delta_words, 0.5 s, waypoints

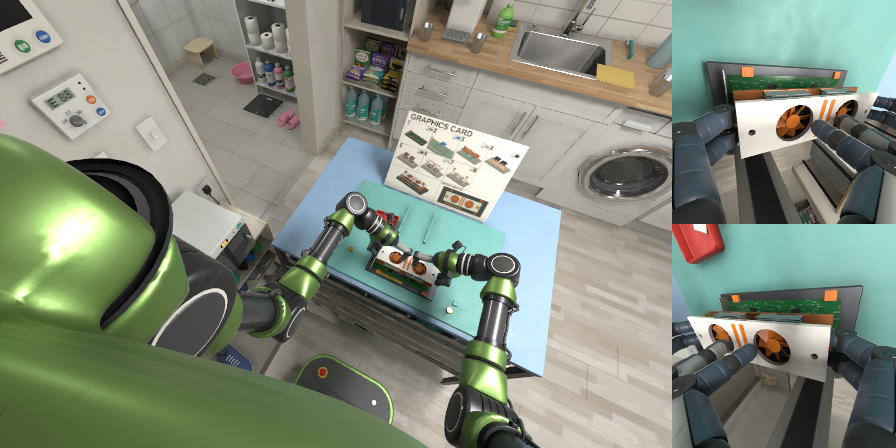R 271 820 335, -38 91 19, 80 42 -43, 54, tips 0 -36 134, 12 35 135, -12 35 135. L 182 819 382, 37 91 -19, 80 -42 -42, 54, tips 0 37 134, 12 -34 135, -12 -34 136. Base. Camera 917, 0 85 53, 100 0 0

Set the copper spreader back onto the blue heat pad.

R left 2 down 13 away 1 tipaway 0 close 15t500501500i500493499m500493499 L right 2 down 14 near 1 cw 1 close 15t500500500i500504500m500505499 B500500500
